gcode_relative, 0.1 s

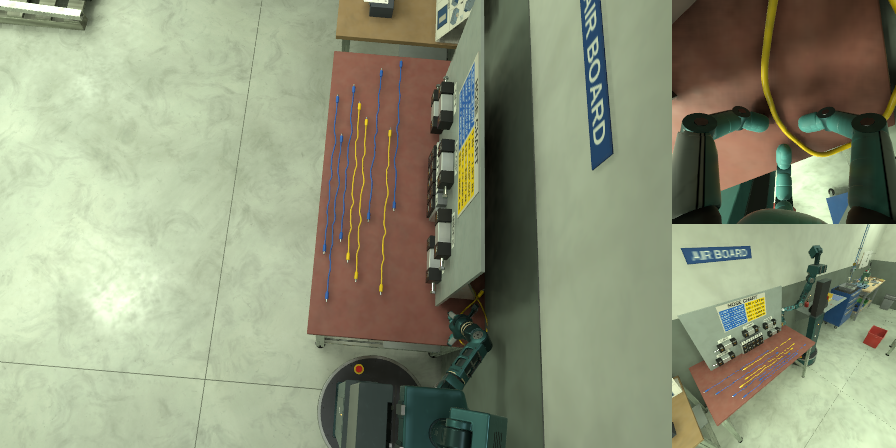R 254 343 0, 0 0 -100, 50 -87 0, 37, tips 0 -27 137, 23 13 137, -23 13 137. Base. Camera -256 67 2122, 0 30 -95, 100 8 3

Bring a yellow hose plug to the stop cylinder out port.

G91 G1 X0.0 Y0.0 Z0.0 A0.0 B0.0 C0.0 S27.6
M100 (thumb) 0.0 2.4 0.0
M100 (index) -2.6 -1.6 -0.1
M100 (middle) 2.6 -1.6 -0.1
